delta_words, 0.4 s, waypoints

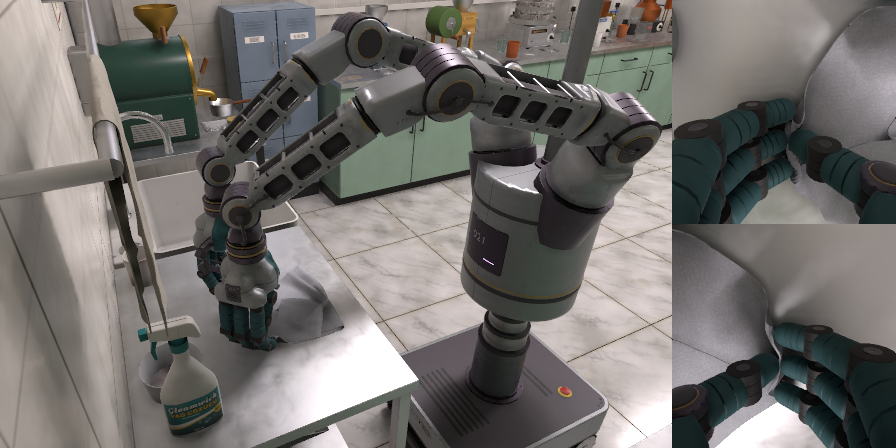R -278 807 1016, 0 100 0, -95 0 33, 0, tips 0 -20 230, 37 3 233, 0 8 234, -37 0 233. L -189 806 827, -1 100 0, 32 0 95, 0, tips 0 20 231, 37 -1 233, 0 -8 234, -37 -2 233. Camera 1695, 0 52 86, 100 0 0

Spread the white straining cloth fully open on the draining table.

R right 6 down 4 tipaway 0t500506498i500500500m500496498r500500500 L right 2 down 4 away 6 tipaway 0t500494498i500500500m500505498r500500500
